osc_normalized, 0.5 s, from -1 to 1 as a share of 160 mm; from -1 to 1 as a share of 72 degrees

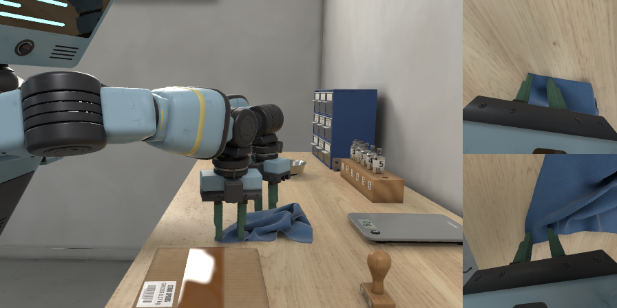R 598 -65 19, -1 11 -99, 98 18 1, 30. L 677 116 17, 4 4 -100, 77 -64 0, 30. Camera 616 -848 286, -2 99 -15, 100 2 1

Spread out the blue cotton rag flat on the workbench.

[-0.001, -0.001, -0.028, 0.000, 0.000, 0.000, 0.45, 0.001, 0.000, -0.034, 0.000, 0.000, 0.000, 0.46]
